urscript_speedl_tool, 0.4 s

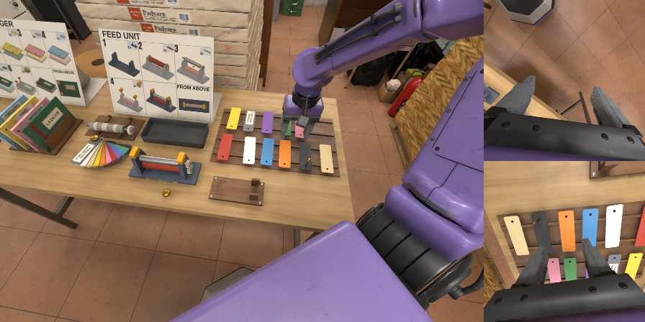R 159 479 425, 0 100 -1, -100 0 5, 58. L -516 363 26, 0 100 0, -89 0 -45, 94. Base. Head -27 56. Camera 617, 0 83 56, 100 0 0

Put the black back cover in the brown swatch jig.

speedl(in_tool([-0.014, -0.118, 0.061, 0.01, 0.00, 0.17]), a=5) # right
rq_move(98) # right
speedl(in_tool([0.000, 0.000, 0.000, 0.00, 0.00, 0.00]), a=5) # left
rq_move(0) # left
set_base([0.000, 0.000, 0.000])
set_head([0.00, 0.00])
